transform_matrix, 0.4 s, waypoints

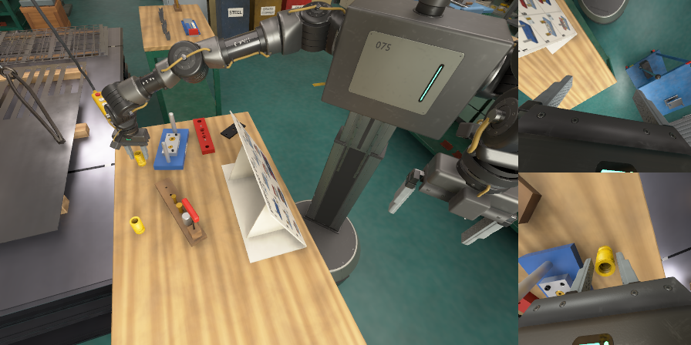R 440 -741 896, 0 0 -100, 53 -85 0, 42. L 510 132 1267, -1 0 -100, 0 100 0, 110. Base. Camera 860 -42 1635, -60 -27 -76, -47 88 6
right matrix: 0.848 0.530 0.000 0.440 0.530 -0.848 -0.001 -0.741 0.000 0.001 -1.000 0.896; gripper: 0.042
left matrix: -1.000 -0.003 -0.005 0.510 -0.003 1.000 -0.001 0.132 0.005 -0.001 -1.000 1.267; gripper: 0.110
base: 0.000 0.000 0.000

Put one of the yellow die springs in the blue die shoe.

right matrix: 0.843 0.538 0.005 0.440 0.538 -0.843 0.005 -0.741 0.007 -0.001 -1.000 0.896; gripper: 0.027
left matrix: -1.000 -0.013 -0.004 0.510 -0.013 1.000 0.000 0.132 0.004 0.000 -1.000 1.266
base: 0.000 0.000 0.001
